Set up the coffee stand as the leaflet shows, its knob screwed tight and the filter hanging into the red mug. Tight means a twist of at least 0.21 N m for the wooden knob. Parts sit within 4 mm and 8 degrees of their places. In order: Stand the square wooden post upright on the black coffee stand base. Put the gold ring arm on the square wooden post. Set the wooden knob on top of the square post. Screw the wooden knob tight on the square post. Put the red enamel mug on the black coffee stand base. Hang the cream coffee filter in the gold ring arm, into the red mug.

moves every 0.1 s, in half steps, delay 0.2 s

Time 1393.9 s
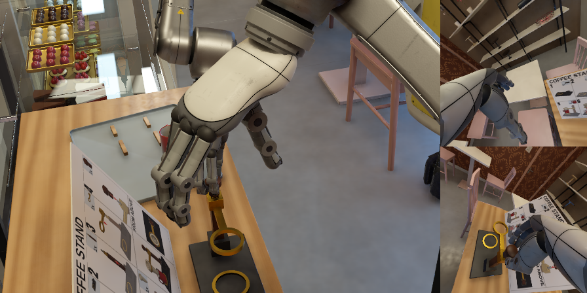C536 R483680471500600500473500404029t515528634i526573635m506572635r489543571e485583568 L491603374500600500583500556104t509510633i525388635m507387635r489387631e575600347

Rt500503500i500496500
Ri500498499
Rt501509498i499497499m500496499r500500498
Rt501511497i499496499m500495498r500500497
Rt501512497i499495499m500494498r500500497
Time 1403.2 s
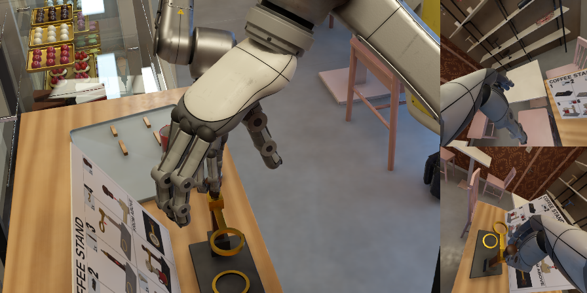C536 R483680471500600500473500404021t515531634i526568635m506569635r489543565e485583568 L491603374500600500583500556104t509510633i525388635m507387635r489387631e575600347

Rt500509498i500495499m500496499r500500499
Rt500501500i501500500m500499500r500499502
Rt500499500i500501500m500501500
hold
Ri499501500m500501500
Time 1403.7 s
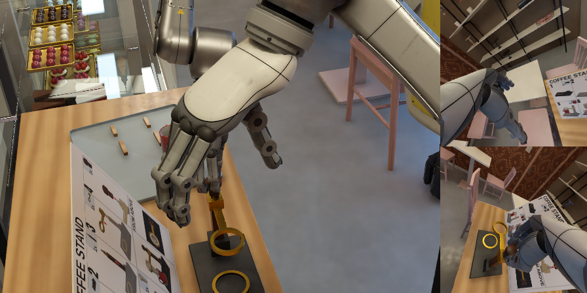C536 R483680471500600500473500404025t515529634i526570635m506570635r489543565e485583568 L491603374500600500583500556104t509510633i525388635m507387635r489387631e575600347

Rt500500499i500501500m500501500
Rt499496500i500506500m500505500
Rt499495500m500507500r500500503
Ri500505500m500505500r500500505
Rt500499500r500500505
hold
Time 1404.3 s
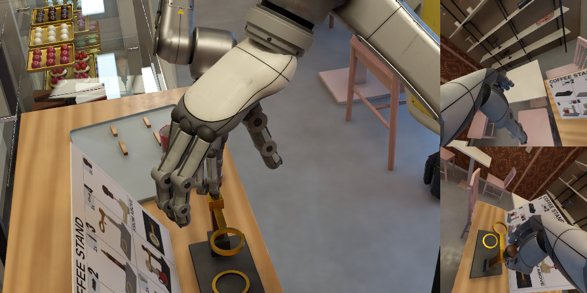C536 R483680471500600500473500404036t514525634i526576635m506577635r489543568e485583568 L491603374500600500583500556104t509510633i525388635m507387635r489387631e575600347

Rr500500502
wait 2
Rt500503500i500496500m500497500
Rt501504500i500495500m500495500
Ri500495500
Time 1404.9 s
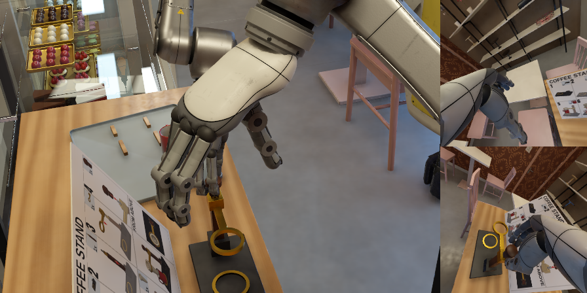C536 R483680471500600500473500404035t514525634i526576635m506576635r489543571e485583568 L491603374500600500583500556104t509510633i525388635m507387635r489387631e575600347

Rt500503500i500495500m500495500
Rt500503500m500496500
hold
Rt500504499i499498499
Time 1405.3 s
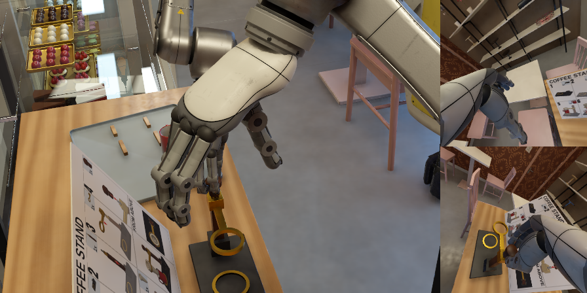C536 R483680471500600500473500404025t515529634i526569636m506570635r489543571e485583568 L491603375500600500583500556104t509510633i525388635m507387635r489387631e575600347

Rt501513497i499494498m500495498r500501497
Rt502521494i498490497m500491496r500500497
Rt502521494i498490497m500490496r500500497
Rt502521494i498488497m500489496r500500497
Rt501519494i499489497m500490496r500500497
Rt501518494r500500497
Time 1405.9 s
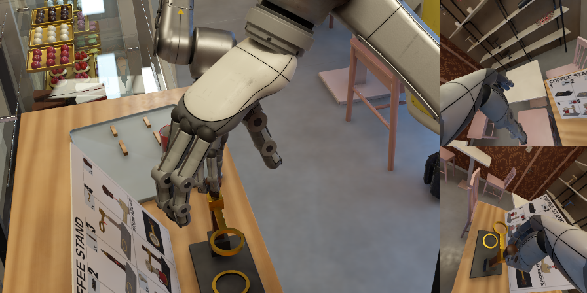C536 R483680471500600500473500404022t515531634i525568635m507569635r489543568e485583568 L491603375500600500583500556104t509510633i525388635m507387635r489387631e575600347

Rt501516495i499491497m499492497r500501497
Rt501514496i498493498m499493497r500501497
Rt500507498i499496499m500497499r500500499
Rt500501500i501500500m501500500r500499502
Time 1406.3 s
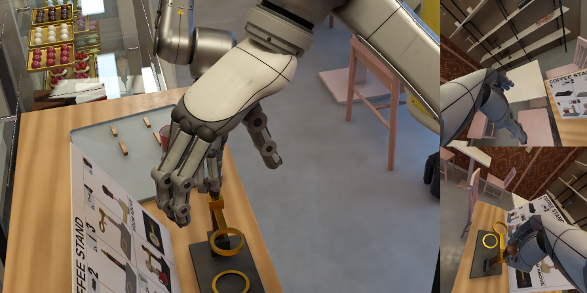C536 R483680471500600500473500404022t515531634i526568635m507569635r489544564e485583568 L491603374500600500583500556104t509510633i525388635m507387635r489387631e575600347

Rt500499500i500501500m501501500
Ri500501500
Ri500501500m500501500
Rt500499500i500501500m500501500
Rt499496500i500505500m500506500
Rt499494500i499507500m500507500r500500503
Rt499496500m500505500r500500504
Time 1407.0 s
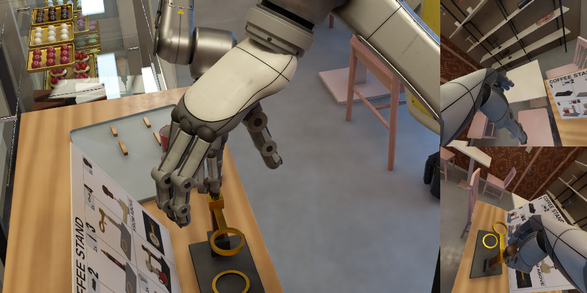C536 R483680471500600500473500404027t515528634i526570636m507571635r489543565e485583568 L491603374500600500583500556104t509510633i525388635m507387635r489387631e575600347

Rt500499500r500500504
Rr500500503
hold
hold
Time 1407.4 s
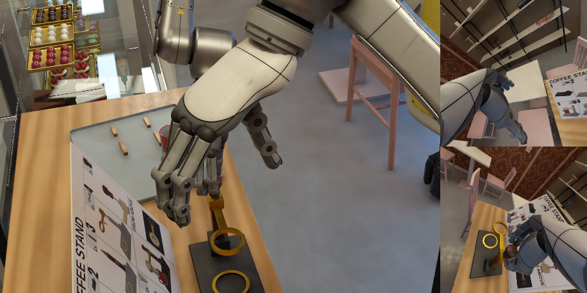C536 R483680471500600500473500404037t514524634i526577636m507577635r489543570e485583568 L491603374500600500583500556104t509510633i525388635m507387635r489387631e575600347

hold
Rt500503500i500496500m500496500
Rt501504500i500495500m500495500
Rt501504500i500495500m500495500
Rt501504500i500495500m500495500
hold
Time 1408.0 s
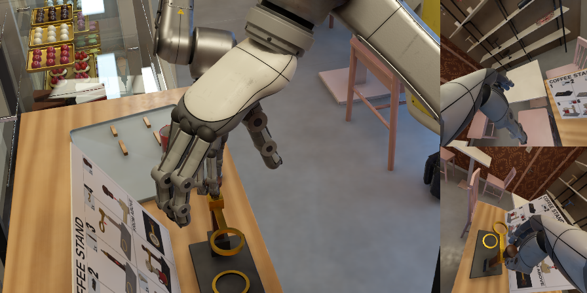C536 R483680471500600500473500404030t515527634i526573636m507573635r489543571e485583568 L491603374500600500583500556104t509510633i525388635m507387635r489387631e575600347

Rt500500501
Rt500507498i499496498m499496498r500500499
Rt501517495i499492497m499493496r500500497
Rt502522493i499490497m499491496
Rt502521493r500500497
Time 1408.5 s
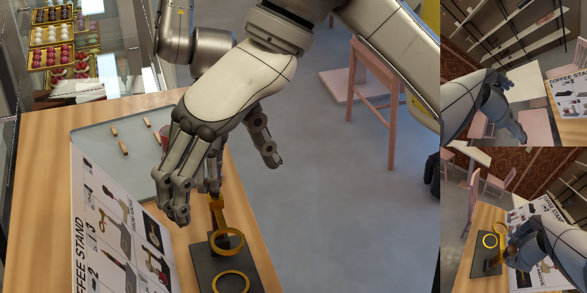C536 R483680471500600500473500404023t515530634i525569635m507569635r489543570e485583568 L491603374500600500583500556104t509510633i525388635m507387635r489387631e575600347

Rt501521493i498490497m500491497r500500497
Rt501522493i498488496m500489496r500500497
Rt501518495i498490497m500491497r500500497
Rt500509498i499495499m500496499r500500499
Rt500501500i500501500m500501500r500500502
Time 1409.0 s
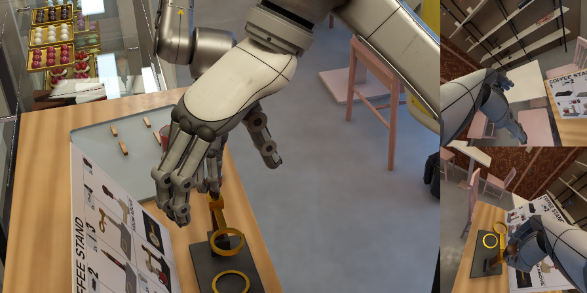C536 R483680471500600500473500404021t515531634i526568635m507569634r489543565e485583568 L491603375500600500583500556104t509510633i525388635m507387635r489387631e575600347

Rt500500499
Ri500501500m500501500
Rt500500499i500501500m500501500
Rt500499500i500501500m500501500
Rt499497500i500505500m500505500
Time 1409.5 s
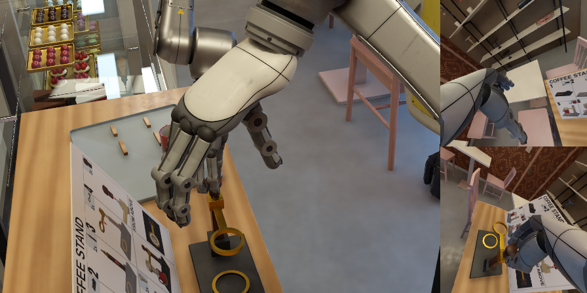C536 R483680471500600500473500404026t515529633i526571635m507571635r489543567e485583568 L491603374500600500583500556104t509510633i525388635m507387635r489387631e575600347

Rt499496500i500504500m500504500
Rt500497500
Ri500502500m500502500r500500502
Rt500500501r500500503
Rr500500504
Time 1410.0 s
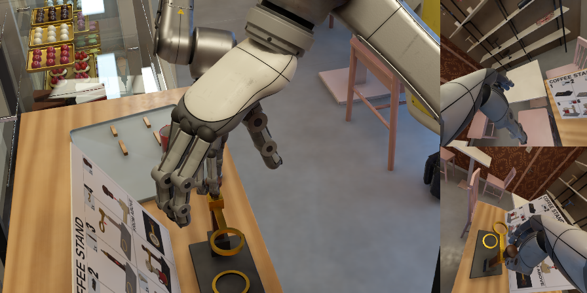C536 R483680471500600500473500404034t514525633i526575635m507575635r489543567e485583568 L491603374500600500583500556104t509510633i525388635m507387635r489387631e575600347

Ri500501500
hold
Rt501503500i500497500m500497500
Rt501505500i500495500m500496500
Rt501505500m500496500
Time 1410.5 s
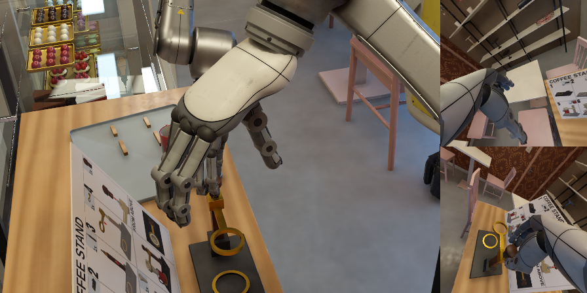C536 R483680471500600500473500404034t514526634i526576635m507576635r489543571e485583568 L491603374500600500583500556104t509510633i525388635m507387635r489387631e575600347

Rt501504500i500495500m500496500
Rt500501500i499500500m500501500
Rt500506498i499498499m500498499r500500499
Rt501515496i499494498m500495498r500500497
